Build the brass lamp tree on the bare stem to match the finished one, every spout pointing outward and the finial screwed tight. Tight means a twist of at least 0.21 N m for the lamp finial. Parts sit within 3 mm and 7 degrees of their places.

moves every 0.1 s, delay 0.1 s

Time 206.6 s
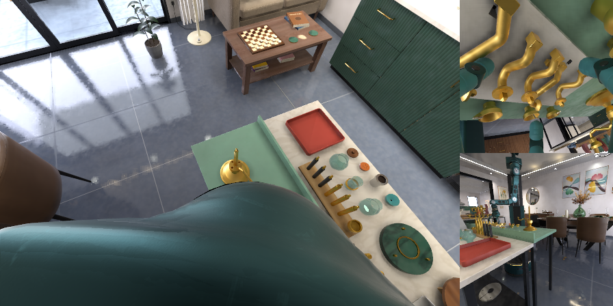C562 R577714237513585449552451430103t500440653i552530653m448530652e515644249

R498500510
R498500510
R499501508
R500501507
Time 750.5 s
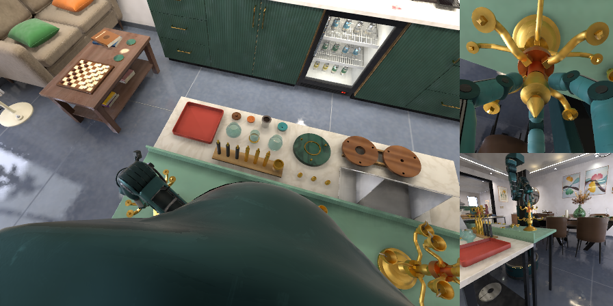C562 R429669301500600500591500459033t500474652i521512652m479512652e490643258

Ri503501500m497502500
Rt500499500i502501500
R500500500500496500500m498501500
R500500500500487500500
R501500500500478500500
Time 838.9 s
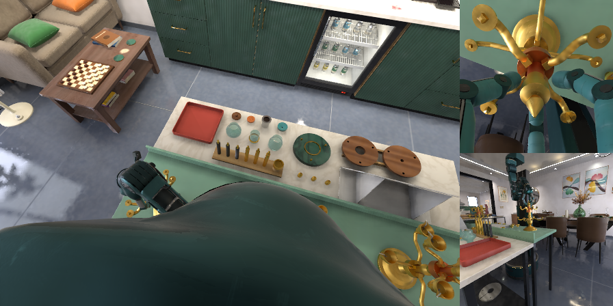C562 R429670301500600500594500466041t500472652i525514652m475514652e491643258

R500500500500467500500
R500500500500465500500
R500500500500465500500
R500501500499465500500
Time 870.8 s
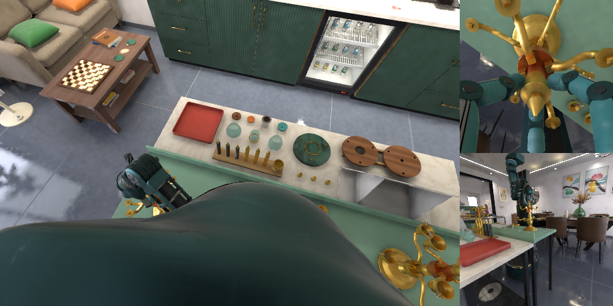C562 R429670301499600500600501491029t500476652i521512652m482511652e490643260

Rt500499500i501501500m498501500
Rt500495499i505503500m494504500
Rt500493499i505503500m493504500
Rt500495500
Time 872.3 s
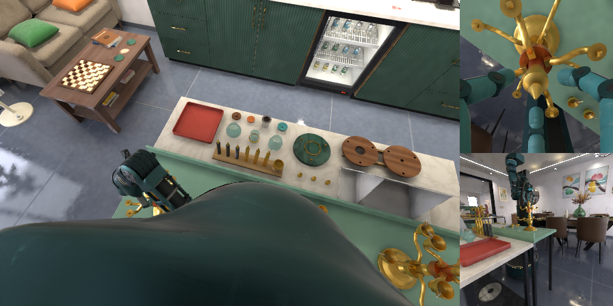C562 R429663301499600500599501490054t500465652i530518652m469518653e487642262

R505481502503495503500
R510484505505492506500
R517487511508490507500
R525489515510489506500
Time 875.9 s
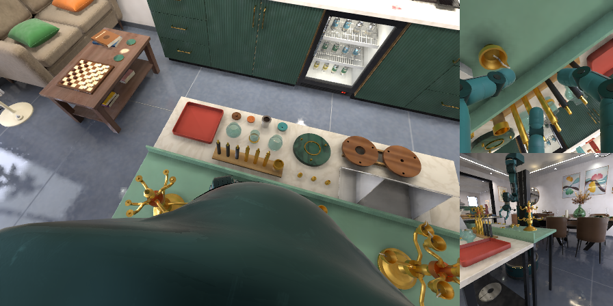C562 R495703314495585553481447583054t500464652i531518652m469518653e505644233

R503503500499493497500
R506507500499486494500
R507508500499483493500
R507508500498483493500
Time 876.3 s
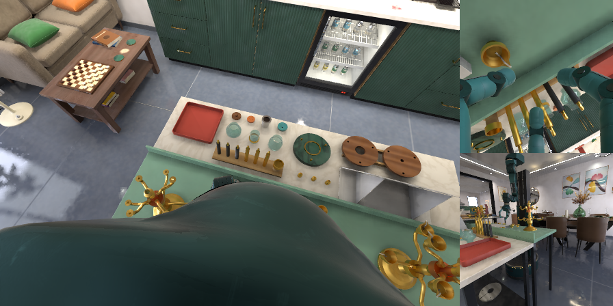C562 R497705314493585551468449580054t500464652i531518652m469518653e505644234

R507507501498483493500
R506507501498483493500
R505506500498483494500
R505506500498483494500
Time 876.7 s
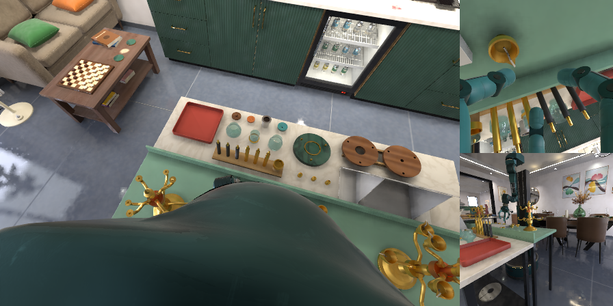C562 R499708314489588547445455570054t500464652i531518652m469518653e505644235

R505506500497484493500
R504506500497484493500
R504506500497483494500
R504506500497483494500
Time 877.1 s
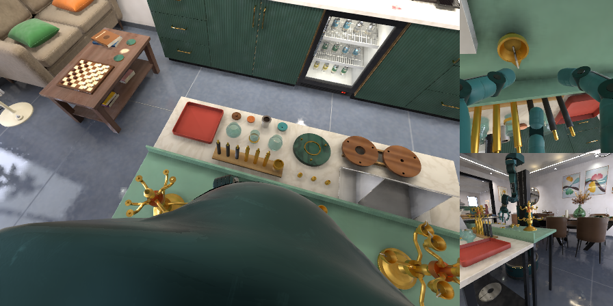C562 R501711314486591540426464556054t500464652i531518652m469518653e505644236

R503505501497483494500
R503505501497483494500
R503505501496483494500
R503505500496484494500
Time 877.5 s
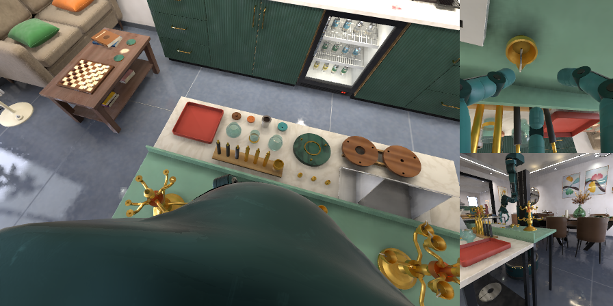C562 R502713314485594532411473537054t500464652i531518652m469518653e504644238

R502505500496484494500
R502505500496483494500
R502504501496483494500
R502503501496483494500
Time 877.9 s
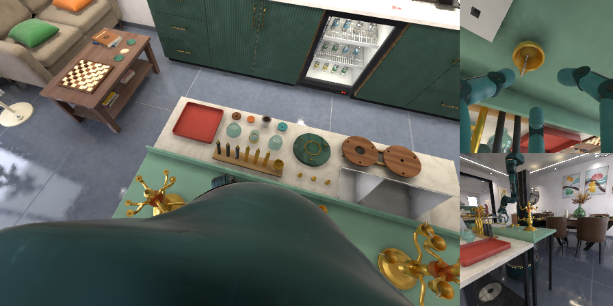C562 R503715314486597522403482516054t500464652i531518652m469518653e504644240

R502503501496483494500
R502504500495483494500
R502504500495484495500
R501504501496484495500
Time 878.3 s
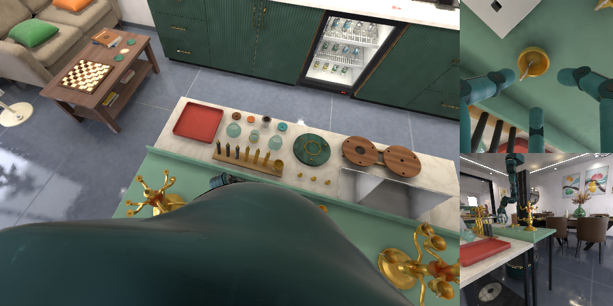C562 R504717314491599512401492490054t500464652i531518652m469518653e504645242

R501504501496484495500
R501503501496484494500
R501503501496486495500
R500503501496488496500
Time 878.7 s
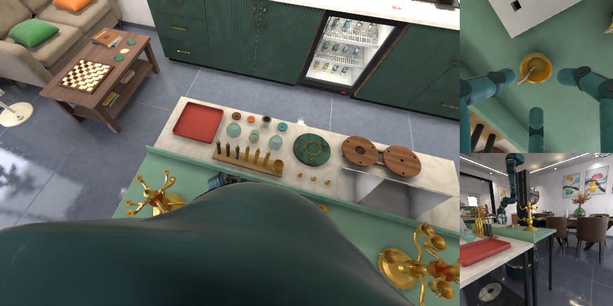C562 R505718314496600505404497471054t500464652i531518652m469518653e504645243

R500503500497490497500
R501503500498492497500
R501507499499496498500
R500509499
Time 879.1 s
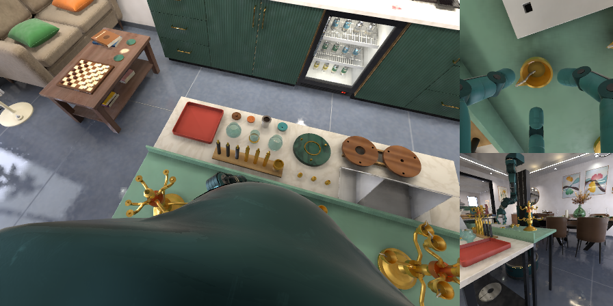C562 R505720314500600501409500458054t500464652i531518652m469518653e504645244

R500507499
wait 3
R500500500
hold
hold
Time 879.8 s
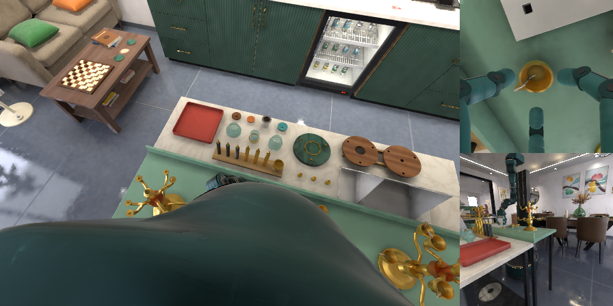C562 R505722314500600500409500458054t500464652i531518652m469518653e504645245

R500503500
R499506500
R499508501500499500500
R500509500
R500511500
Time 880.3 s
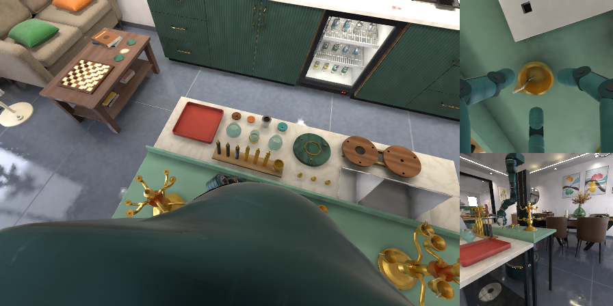C562 R505724314500600500409500458054t500464652i531518652m469518653e504645246

R500512499
R500511500
R500509500
R500507500
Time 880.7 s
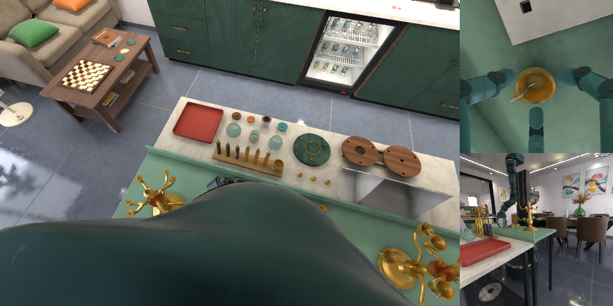C562 R505729314500600500409500458054t500464652i531518652m469518653e503645247

R500506500
hold
hold
hold
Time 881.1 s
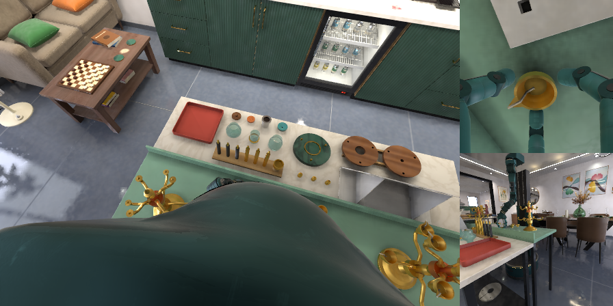C562 R505731314500600500409500458054t500464652i531518652m469518653e503645248

R500501500
hold
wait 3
Rt500504500i496498500m505497499
Rm505497499
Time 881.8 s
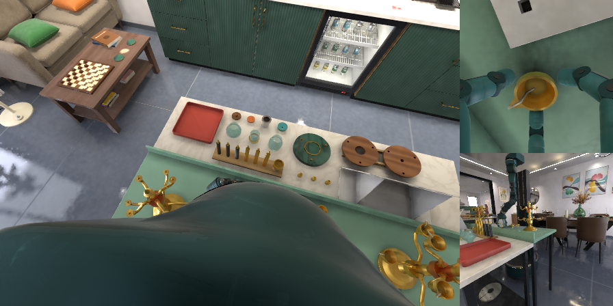C562 R505731314500600500409500458054t500465652i531518652m469518653e503645248

Rt500504500i496498500m504497500
Rt500504500i496498500m504498500
Rt500504500i496498500
Rt500504500i501500500m499500500
Rt500504499i495497498m506497498
Rt500508497i488493495m512493495
Rt500512495i482490492m518490492
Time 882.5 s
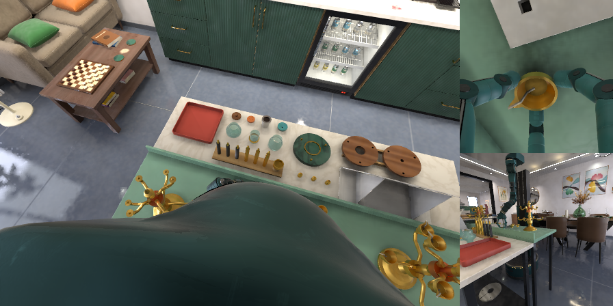C562 R505731314500600500409500458042t500471652i526515652m474515652e503645248

Ri484491493
hold
R500499500
R500497500
R500494500
R500492500
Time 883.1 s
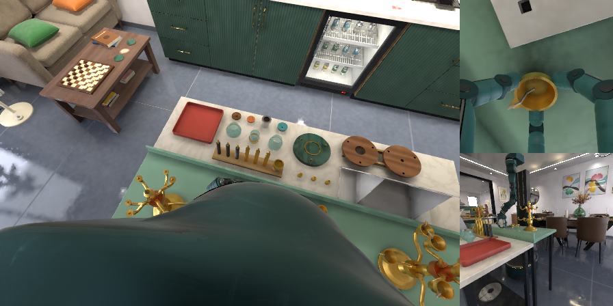C562 R505731314500600500409500458040t500472652i525514652m475514652e503645248

R500491500
R500490500
R500490500
R499492500
